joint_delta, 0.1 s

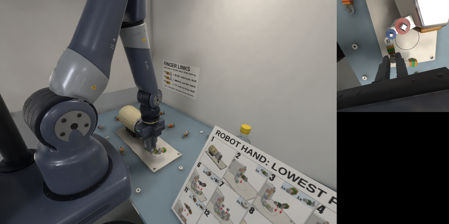R joints -9 39 126 1 15 -86, 324 44 79, 1 0 -100, 100 8 1, 15. Torso joints 577. Base. Camera 37 -369 500, 60 66 -46, 75 -66 3

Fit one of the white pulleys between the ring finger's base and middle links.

R501500499499501500514 B500500500
